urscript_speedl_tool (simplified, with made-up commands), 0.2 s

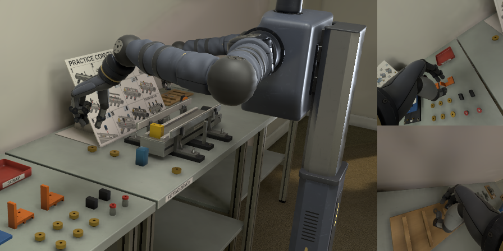R -52 652 2279, 0 100 0, -31 0 95, 11, tips 18 29 107, 18 66 108, 6 44 74, -10 40 66, -21 39 60. L -208 461 1282, 0 100 0, 94 0 -34, 21, tips 15 -28 125, 24 -65 125, 6 -64 125, -10 -40 66, -21 -39 60. Base. Camera 684, 2 33 94, 100 -7 0

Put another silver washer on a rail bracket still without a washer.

right: speedl(in_tool([-0.006, -0.001, 0.018, 0.01, 0.00, 0.01]), a=5)
right: rq_move(226)
right: set_thumb([0.000, 0.000, 0.000])
right: set_index([0.000, 0.000, 0.000])
right: set_middle([0.000, 0.000, 0.000])
right: set_ring([0.000, 0.000, 0.000])
right: set_little([0.000, 0.000, 0.000])
left: speedl(in_tool([0.000, 0.000, 0.000, 0.00, 0.00, 0.00]), a=5)
left: rq_move(199)
left: set_thumb([0.000, 0.000, 0.000])
left: set_index([0.000, 0.000, 0.000])
left: set_middle([0.000, 0.000, 0.000])
left: set_ring([0.000, 0.000, 0.000])
left: set_little([0.000, 0.000, 0.000])
set_base([0.000, 0.000, 0.00])
